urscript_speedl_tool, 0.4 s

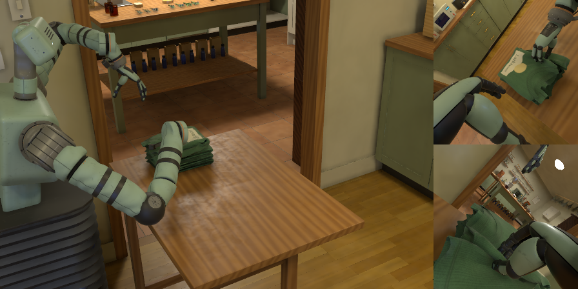R -194 814 1574, -4 94 34, -11 -34 93, 9, tips 13 27 104, 18 47 106, 4 49 105. L -346 661 1701, -22 97 -12, -95 -24 -20, 81, tips 13 11 103, 18 -89 104, 3 -90 105. Base. Camera 903, -2 45 89, 100 5 0

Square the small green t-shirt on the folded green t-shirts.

speedl(in_tool([0.000, 0.000, 0.000, 0.00, 0.00, 0.00]), a=5) # right
rq_move(255) # right
set_thumb([0.000, 0.010, 0.000]) # right
set_index([0.001, -0.018, -0.003]) # right
set_middle([0.000, -0.015, 0.001]) # right
speedl(in_tool([0.000, 0.000, 0.000, 0.00, 0.00, 0.00]), a=5) # left
rq_move(0) # left
set_thumb([0.000, 0.000, 0.000]) # left
set_index([0.000, 0.000, 0.000]) # left
set_middle([0.000, 0.000, 0.000]) # left
set_base([0.000, 0.000, 0.000])
